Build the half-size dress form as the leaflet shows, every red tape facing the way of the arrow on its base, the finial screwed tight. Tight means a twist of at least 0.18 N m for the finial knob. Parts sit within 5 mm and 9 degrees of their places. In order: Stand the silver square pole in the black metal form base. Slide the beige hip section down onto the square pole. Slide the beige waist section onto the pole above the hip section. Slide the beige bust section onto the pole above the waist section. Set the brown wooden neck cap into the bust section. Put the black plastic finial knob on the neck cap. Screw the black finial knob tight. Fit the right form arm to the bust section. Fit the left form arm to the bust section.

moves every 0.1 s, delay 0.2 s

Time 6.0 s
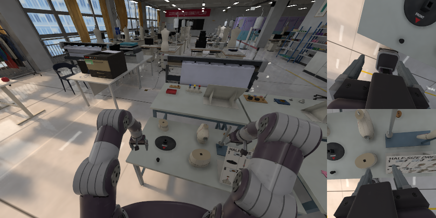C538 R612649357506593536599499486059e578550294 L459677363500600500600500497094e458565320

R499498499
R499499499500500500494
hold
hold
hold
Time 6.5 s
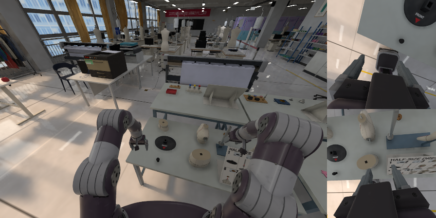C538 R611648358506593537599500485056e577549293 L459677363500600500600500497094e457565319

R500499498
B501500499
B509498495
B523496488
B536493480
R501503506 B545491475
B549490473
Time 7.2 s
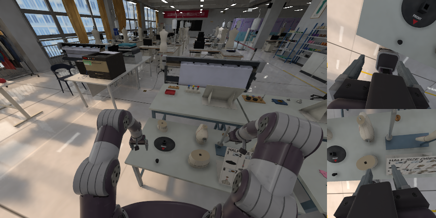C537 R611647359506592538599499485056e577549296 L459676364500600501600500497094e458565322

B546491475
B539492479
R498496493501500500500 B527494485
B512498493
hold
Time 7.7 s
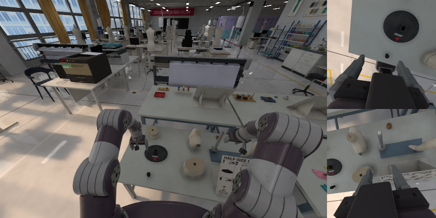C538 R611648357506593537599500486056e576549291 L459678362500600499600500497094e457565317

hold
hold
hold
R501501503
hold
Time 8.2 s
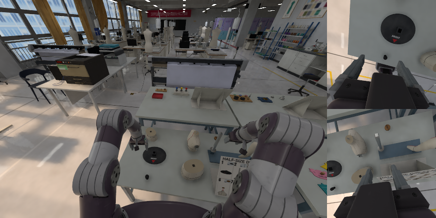C538 R611647358506592538599500486056e577549294 L459677363500600500600500497094e458565320

hold
hold
hold
R500501504
R501503509500500500503
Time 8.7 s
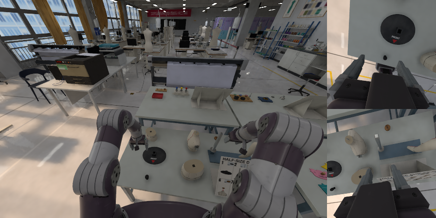C538 R611648358506593537599500486056e577549293 L459677363500600500600500497094e458565320

R501506515
R502508520500500500495
R503509524
R503509527501500500497
R503510528
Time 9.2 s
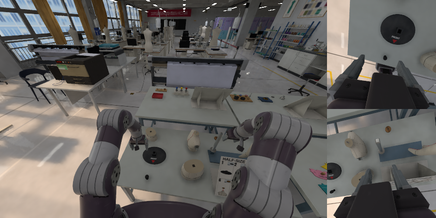C538 R612651364505593537599500486054e579553298 L459677363500600500600500497094e458565319

R503510527
R503510527
R503511527501500500496
R503510526
R502508523
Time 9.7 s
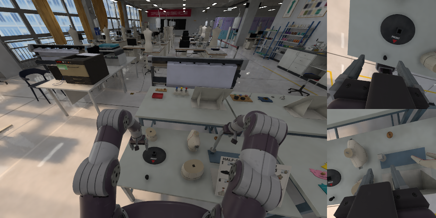C538 R614657380505593537599500486051e582564309 L459677363500600500600500497094e457565319

R501506517
R501504511
R500500505
hold
hold
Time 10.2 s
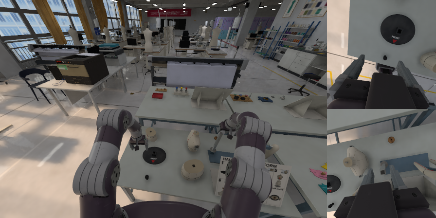C538 R615662391505593537599501486047e583574316 L459677363500600500600500497094e457565319

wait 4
R499498499
hold
hold
hold
R499504499
R499509499500500499503
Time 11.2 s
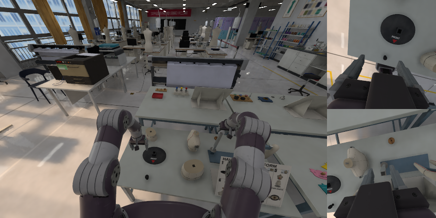C538 R615662391505593537599500486047e583574317 L459677363500600500600500497094e457565319

R500514499
R500518499500500500496
R500519499
R499519499500500500493
R499519500
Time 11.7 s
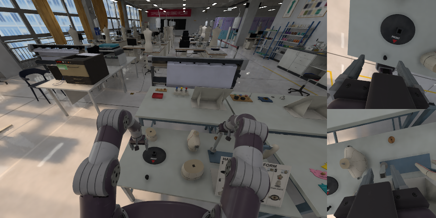C538 R615668392505593537599500486050e584577318 L459677363500600500600500497094e458565319

R499518500
R500515499
R500511499
R500505499500501499500
R499500499
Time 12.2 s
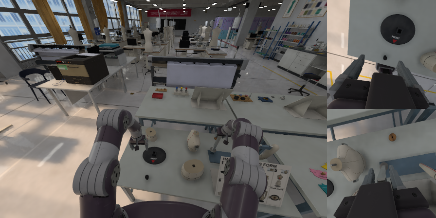C538 R615679392505593537599500486043e585584321 L459677363500600500600500497094e457565319

R498498499500500500500
hold
R500499499
R500499499500500500460
R499499499500500500460
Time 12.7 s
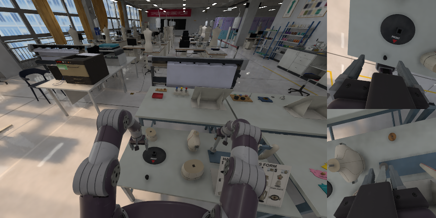C538 R615681392506593537599500485043e585585321 L459677363500600500600500497094e458565319

R499498499500500500472
hold
hold
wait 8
R499494498
R499490498
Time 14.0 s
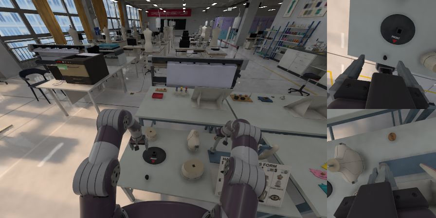C538 R615681392506593536599500485022e585586321 L459677363500600500600500497094e457565319

R499486499
R499483499501500500500
R499482499
R499482499
R498482499
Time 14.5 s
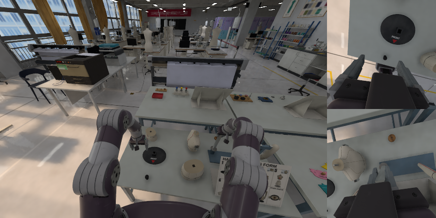C538 R615675392506593537599500485022e585582320 L459677363500600500600500497094e457565319

R499483499
R499485499
R499488499
R499493499
hold
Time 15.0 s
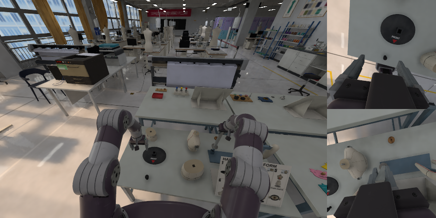C538 R615666392506593537599500485021e584577318 L459677363500600500600500497094e457565319

hold
R499498499 L498499500
L494500503502501501500
L488502509505504503500
L480503517508507506500
L473503525510509508500
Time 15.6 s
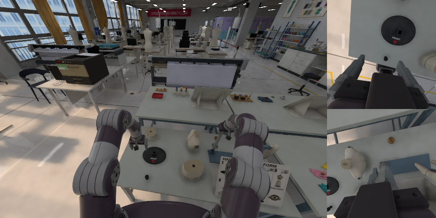C538 R615666392506593537599500485021e583576318 L457677364499600502600502496094e457565319

L469502532513512509500
L468501538516516509500
Re500502501 L470500542518519509500e487509509
L475498542519522507500
L482498542519526505500
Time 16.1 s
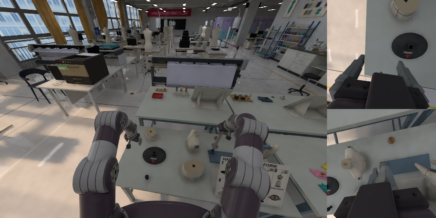C538 R615666392506593537599500485021e584576318 L442679381487596526595519475094e453569322

L491498536517529504500
L499499528515531501500e480514507
L507503517512533497500
L513507502507533494500
L515510488503532493500
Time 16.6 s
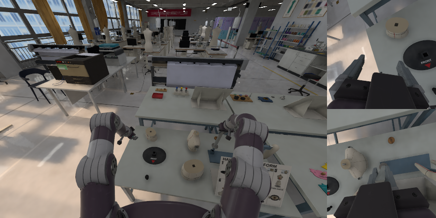C538 R615665392506593537599500485021e583576317 L437680400506582556570537439094e443575326

L515515473499532491500
L512516461495530490500
L507516453491528491500
L502515449488525492500
L498513448487522493500
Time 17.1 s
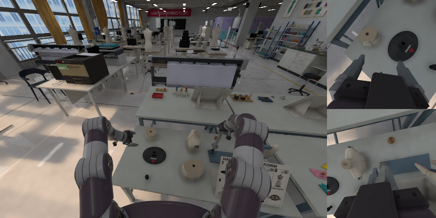C538 R615665392506593537599500485021e584576317 L445687388548579539529528409094e431583328

L495510451487519495500
L493507456488515496500
L492505465490512497500
L493503475492508498500
L496501486495504499500
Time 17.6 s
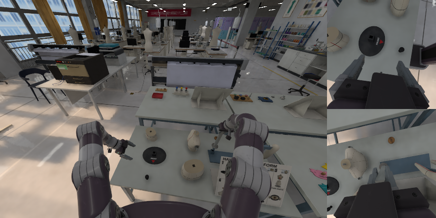C538 R615665392506593537599500485021e584576317 L443693363563577502497506400094e423590327

L499500493498502500500
hold
hold
hold
hold
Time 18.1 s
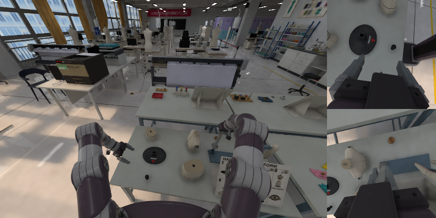C538 R615665392506593537599500485021e584576317 L441694358564577494491500400094e421592327

hold
L500498499
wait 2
R500498498
R499494496
R498490492
R497484488500499500500 L499499498
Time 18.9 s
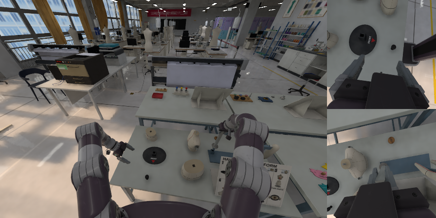C538 R615665392506593537599500485021e584576317 L441694358564577494491500400094e421592327

R496480484
R492479480
R488480477
R482483475
R476486473
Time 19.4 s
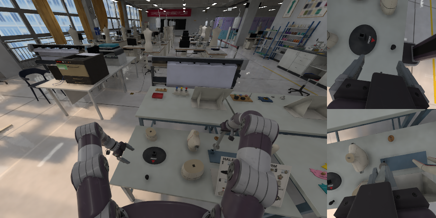C538 R612656384506592538599500486021e581567312 L441694357564577494491500400094e421591327

R469488473
R465490474
R463492477
R462494481
R462497488
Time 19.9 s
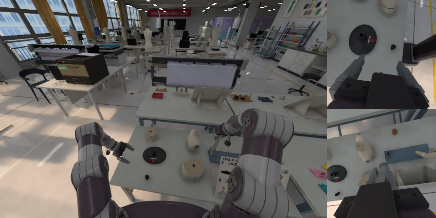C538 R597650370506592538599499486021e572553301 L441694358564577494491500400094e421592327

R463499494500499501500
R462499498500498501500
R461499500
R459499501500498500500
R459498503
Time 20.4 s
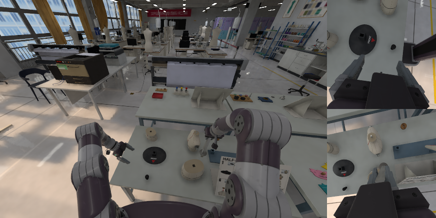C538 R576649366505593538599500487021e562547296 L441694358564577494491500400094e421592327

R459498504500498501500
R459499504500498501500
R459499504
R460499505500499501500
R461500506
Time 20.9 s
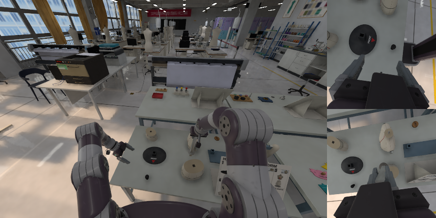C538 R554649368504593538599500490021e552547296 L441694358564577494491500400094e421592327

R462501506500499500500
R463503508
R463506509
R463507510
R463507509
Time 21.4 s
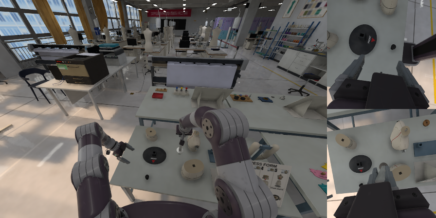C538 R533650373504593537600499491021e542550300 L441694358564577494491500400094e421592327

R463507509
R463509509
R464509509
R464509509
R465509509
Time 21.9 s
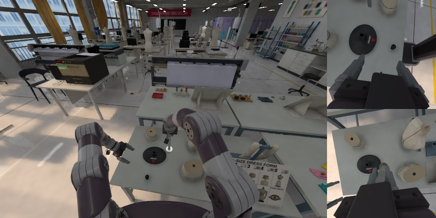C538 R512655378504593537600499491021e531557306 L441694358564577494491500400094e421591327

R465509508
R466510507
R467510506
R472510505
R478508504
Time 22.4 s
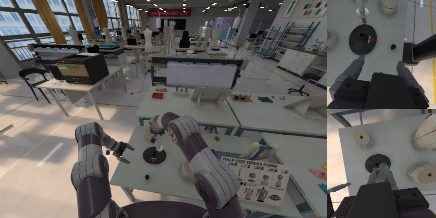C538 R492661383504593537600499491021e520568311 L442694357564577494491500400094e421591327

R485505503
R490503501
R495501500
hold
hold
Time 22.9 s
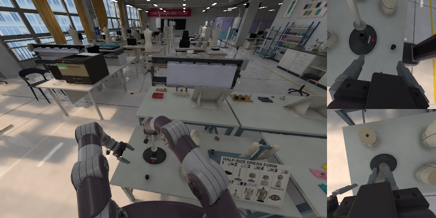C538 R482665385504593537600500491021e513576314 L442694357564577494491500400094e422591327

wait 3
R503498498
hold
R502499499
hold
hold
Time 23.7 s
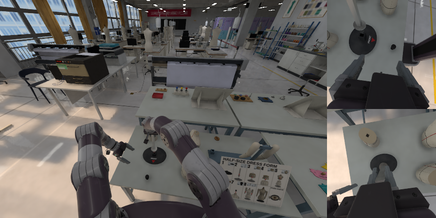C538 R482665385504593537600500491021e513576314 L442694357564577494491500400094e422591327

R501500500
R501503501
R500506501
R500507502
R500505502
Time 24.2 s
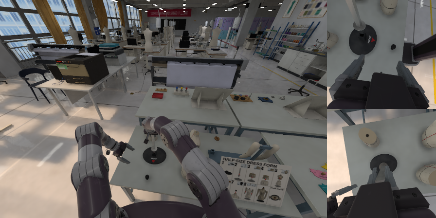C538 R482666386504593537600500491021e513577314 L442694357564577494491500400094e422591327

R500503501
hold
R501499499
R501499499
hold
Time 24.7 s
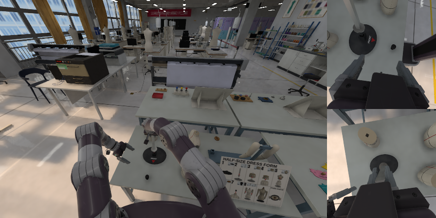C538 R482670387504593537600500491021e512580315 L442694357564577494491500400094e422591327

hold
R501500499
R501503498
R501504498
R501504499
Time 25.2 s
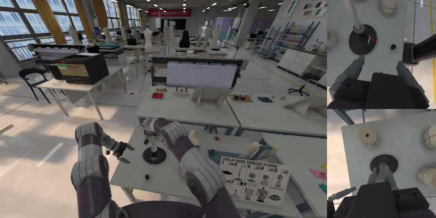C538 R482670387504593537600500491021e512580316 L442694357564577494491500400094e422591327

R501504499
R502504499
R502504499
R501504499
R501505499501500500500
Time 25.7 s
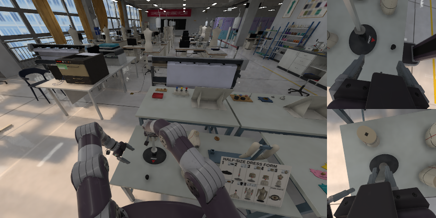C538 R482673387504593537600500491021e512582316 L442694357564577494491500400094e422591327

R501505499
R501504499
R501504499
R501504499
R501504499
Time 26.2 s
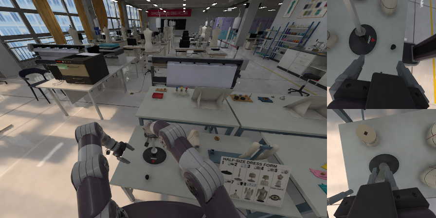C538 R482677387504593537600500491021e511584317 L442694358564577494491500400094e422591327

R501504499
R501504499
R500504500
R500504500
R501506499
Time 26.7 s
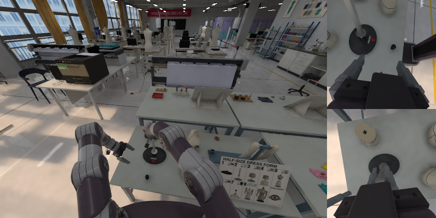C538 R482680387504593538600500491022e511586317 L442694358564577494491500400094e422591327

R501499499
hold
R501499500
hold
hold
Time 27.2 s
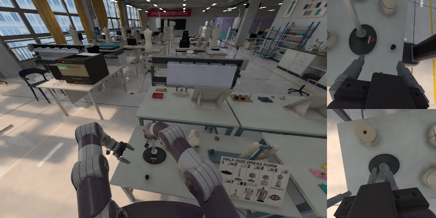C538 R482680387504593537600500491021e511586318 L442694358564577494491500400094e422592327

hold
R501499499500500500530
hold
hold
R501499499
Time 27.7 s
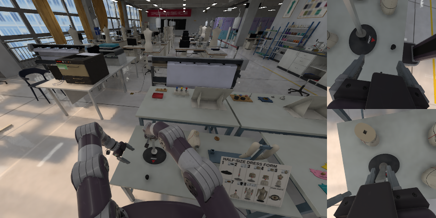C538 R482680387504593537600500491046e511586318 L442694358564577494491500400094e422591327

hold
hold
hold
R500496494500500500505
R499492489500500500506
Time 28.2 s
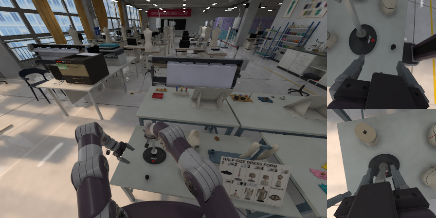C538 R482680387504593537600500491051e511586318 L442694358564577494491500400094e422591327

R499487483
R499484477500500500507
R500483472
R502484470499501500505
R504490473498504501500
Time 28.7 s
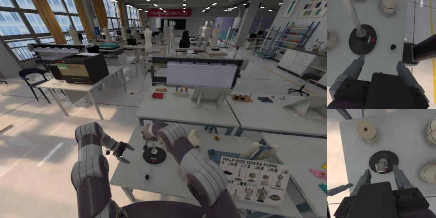C538 R481674379503592538600500491064e511579313 L442694357564577494491500400094e422591327

R508497476496509501506
R513502479495512501500
R517502481494512502505
R522503483494512502500
R526503484495513502506
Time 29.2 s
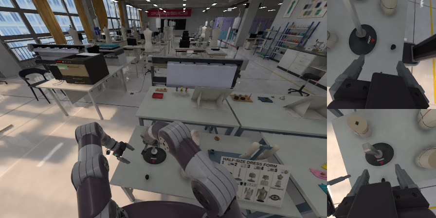C538 R485672366506594532597501477081e512570307 L442694358564577494491500400094e422592327

R528504485495513502500
R529505486494513502505
R529505488494513502500
R527504489495513501500
R525504489496513501500
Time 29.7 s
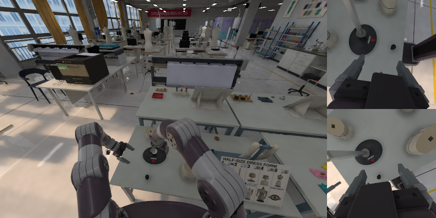C538 R499674359508597521589502454091e518567307 L442694358564577494491500400094e421592327

R524505489496513502500
R523506490497513503500
R523507489498513503500
R522508490498514502500
R522509491498514502500
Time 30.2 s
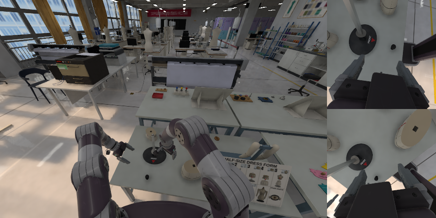C538 R512677353508599512575502433091e525565308 L442694358564577494491500400094e421592327

R523510491498513502500
R524511491499513502500
R524512491499514503500
R524512491498514503500
R524512493498513502500
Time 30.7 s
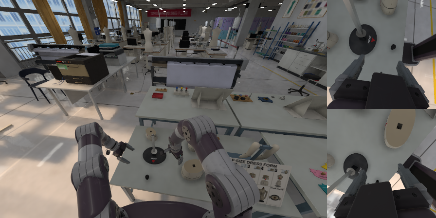C538 R524683348506600506555502416091e532566310 L442694358564577494491500400094e421592327

R524513493498513502500
R523514494498513502500
R521513495499512502500
R518512496499510502500
R515510497499508502500
